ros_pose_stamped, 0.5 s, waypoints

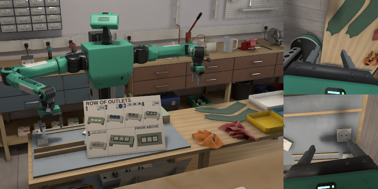R 478 -479 102, -1 0 -100, 3 -100 0, 98. L 436 500 212, 1 -1 -100, 100 -8 1, 64. Base. Camera 2071 -631 942, -84 37 -39, 41 91 0
right_pose: {position: {x: 0.4781, y: -0.4790, z: 0.1024}, orientation: {x: 1.000, y: 0.017, z: -0.003, w: 0.001}}
right_gripper: {position: 0.0978}
left_pose: {position: {x: 0.4362, y: 0.5003, z: 0.2124}, orientation: {x: 0.735, y: 0.678, z: -0.001, w: 0.005}}
left_gripper: {position: 0.0639}
base: {forward: 0.0000, left: 0.0000, turn_left: 0.000}

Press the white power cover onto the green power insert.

right_pose: {position: {x: 0.4794, y: -0.5262, z: 0.0714}, orientation: {x: 0.999, y: -0.036, z: -0.001, w: 0.003}}
left_pose: {position: {x: 0.4364, y: 0.5003, z: 0.2124}, orientation: {x: 0.735, y: 0.678, z: -0.001, w: 0.005}}
